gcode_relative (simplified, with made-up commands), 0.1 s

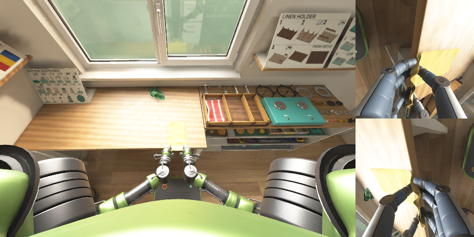R 362 -46 811, 54 12 -83, -84 7 -53, 0, tips 0 -4 146, 12 6 147, -12 5 148. L 359 52 811, 53 -13 -84, 85 6 53, 0, tips 0 4 146, 12 -5 148, -12 -6 147. Base. Head 0 58. Camera 100 0 1651, 53 0 -85, 0 -100 0

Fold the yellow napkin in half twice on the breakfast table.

T1 G91 G1 X5.5 Y-0.6 Z5.5 A0.0 B1.8 C0.2 S0.0
T2 G91 G1 X5.6 Y1.1 Z5.5 A-0.2 B1.8 C-0.2 S0.0
